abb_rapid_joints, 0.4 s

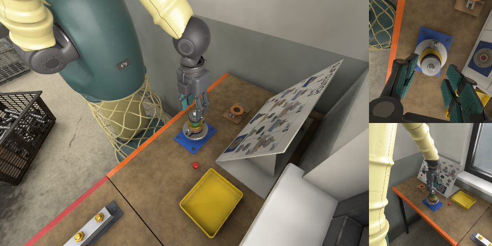R joints 157 -10 23 116 0 -39 113, 601 21 168, 0 0 -100, 100 4 0, 53. Torso joints 607. Base. Camera 874 -261 588, -47 40 -79, 71 70 -7
MoveAbsJ [156.9,-9.9,22.6,116.0,-0.3,-39.0,112.8], vmax, fine, tool0;
g_MoveTo 53.0;
Set_torso [606.8];
Set_base [0.0,0.0,0.0];

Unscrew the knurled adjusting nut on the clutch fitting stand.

MoveAbsJ [156.7,-9.9,22.6,116.1,-0.3,-38.7,112.7], vmax, fine, tool0;
